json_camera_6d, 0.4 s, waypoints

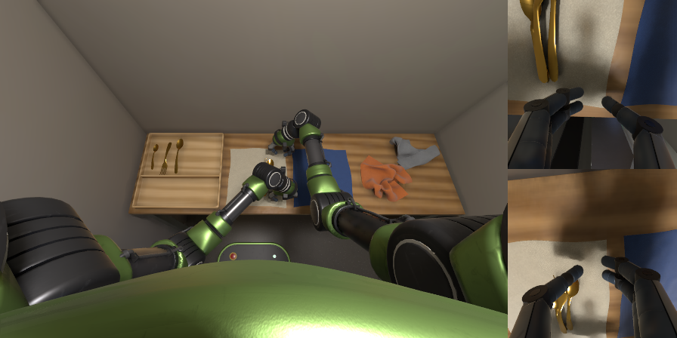R 121 -77 990, 0 41 91, 100 0 0, 26, tips 0 -22 145, 12 21 147, -12 21 147. L 114 117 905, 0 41 91, 100 6 -3, 26, tips 0 22 145, 12 -21 146, -12 -21 147. Base. Head 0 66. Camera 916, 0 -41 -91
{"right": {"position": [0.121, -0.077, 0.990], "rotation": [-0.004, -0.912, 0.409, 1.000, -0.004, 0.001], "gripper": 0.026, "thumb": [0.000, -0.022, 0.145], "index": [0.012, 0.021, 0.147], "middle": [-0.012, 0.021, 0.147]}, "left": {"position": [0.114, 0.117, 0.905], "rotation": [0.061, -0.910, 0.410, 0.998, 0.056, -0.026], "gripper": 0.026, "thumb": [0.000, 0.022, 0.145], "index": [0.012, -0.021, 0.146], "middle": [-0.012, -0.021, 0.147]}, "base": [0.000, 0.000, 0.000], "head": [0.001, 1.150]}

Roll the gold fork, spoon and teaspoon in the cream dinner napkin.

{"right": {"position": [0.121, -0.066, 1.013], "rotation": [-0.004, -0.912, 0.409, 1.000, -0.004, 0.001], "gripper": 0.026, "thumb": [0.000, -0.022, 0.145], "index": [0.012, 0.021, 0.147], "middle": [-0.012, 0.021, 0.147]}, "left": {"position": [0.112, 0.128, 0.928], "rotation": [0.062, -0.910, 0.410, 0.998, 0.056, -0.026], "gripper": 0.026, "thumb": [0.000, 0.022, 0.145], "index": [0.012, -0.021, 0.146], "middle": [-0.012, -0.021, 0.146]}, "base": [0.000, 0.000, 0.000], "head": [0.002, 1.149]}
